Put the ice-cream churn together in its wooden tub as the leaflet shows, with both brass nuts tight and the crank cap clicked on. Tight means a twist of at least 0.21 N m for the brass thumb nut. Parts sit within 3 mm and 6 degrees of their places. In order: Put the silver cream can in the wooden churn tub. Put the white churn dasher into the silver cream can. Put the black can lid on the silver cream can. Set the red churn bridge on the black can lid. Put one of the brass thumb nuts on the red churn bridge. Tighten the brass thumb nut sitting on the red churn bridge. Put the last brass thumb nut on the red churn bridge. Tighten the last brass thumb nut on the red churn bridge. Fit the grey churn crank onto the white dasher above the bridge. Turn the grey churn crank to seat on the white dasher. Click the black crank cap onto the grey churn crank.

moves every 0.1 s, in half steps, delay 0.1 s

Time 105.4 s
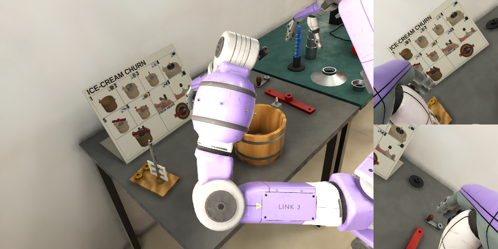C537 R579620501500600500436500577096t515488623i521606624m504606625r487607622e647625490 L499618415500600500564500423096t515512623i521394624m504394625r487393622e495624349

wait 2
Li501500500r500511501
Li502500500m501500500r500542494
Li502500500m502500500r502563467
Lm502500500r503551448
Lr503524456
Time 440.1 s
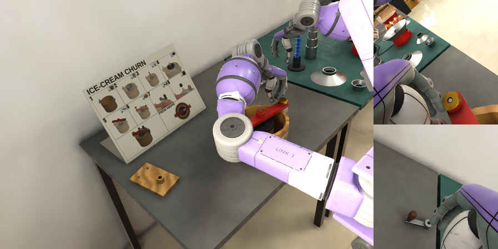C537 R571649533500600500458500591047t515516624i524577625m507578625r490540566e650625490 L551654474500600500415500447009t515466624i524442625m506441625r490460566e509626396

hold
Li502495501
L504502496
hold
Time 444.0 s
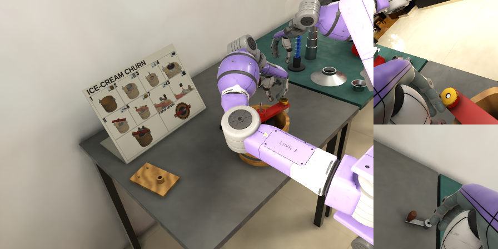C537 R571649533500600500458500591047t515516624i524577625m507578625r490540566e650625490 L551654474500600501402500478009t515466624i523443624m506441625r490460566e515627403

L500498503
L499494507i502492502
L500488506
L500482503
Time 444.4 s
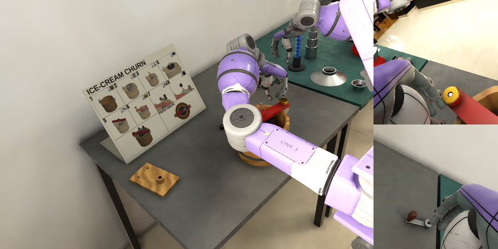C537 R571649533500600500458500591047t515516624i524577625m507578625r490540566e650625490 L551653475500600500402500479013t515466624i525436626m506441625r490460566e516626405

L500480503i499502500
L501480501i498505499
L500482500
L500486500i499503499
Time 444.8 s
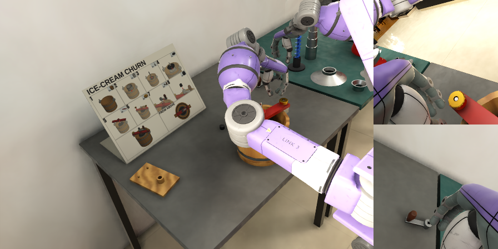C537 R571649533500600500458500591047t515516624i524577625m507578625r490540566e650625490 L551648475500600500402500479011t515466624i524440626m506441625r490460566e517624405

L499492501
hold
L500500500
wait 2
L501500499500492500500t500506500i500494500m500493500
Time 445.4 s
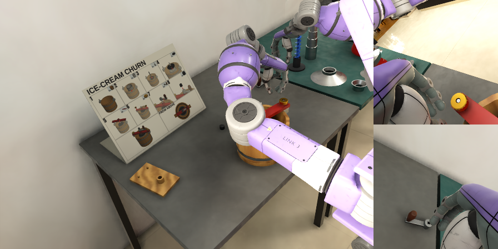C537 R571649533500600500458500591047t515516624i524577625m507578625r490540566e650625490 L551648475500600500402500479011t515466624i524440625m506441625r490460566e518623406

L503500497500484500500t500512500i500488500m500487500e485494487
L504500493500476500500t500515500i500485500m500484500
L505498491500470500500i500489500
L507498493500468500500
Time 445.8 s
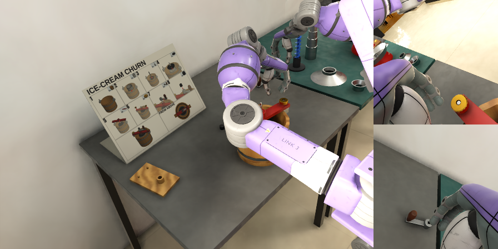C537 R571649533500600500458500591047t515516624i524577625m507578625r490540566e650625490 L552647474500600500407500463040t514480624i524426625m506425625r490460566e513622401

L507500493500466500500
L507498493501466499500
L505498491501466499500e480484468
L507500490500466500500e485482472
